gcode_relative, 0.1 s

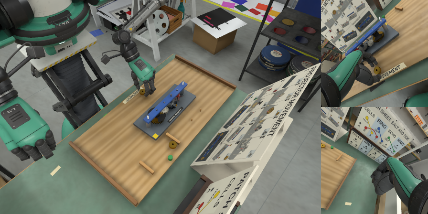R 531 -280 263, 0 0 -100, 100 0 0, 0, tips 21 44 80, 17 48 124, 6 44 75, -10 40 66, -22 38 59. L 391 116 35, 0 1 -100, -100 -9 0, 34, tips 15 -23 124, 23 -72 126, 6 -71 126, -10 -40 66, -22 -39 59. Base. Camera 875 -282 724, -43 44 -79, 71 70 1

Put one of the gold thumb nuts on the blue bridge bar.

T2 G91 G1 X0.5 Y0.2 Z-0.6 A0.0 B0.0 C0.0 S34.4
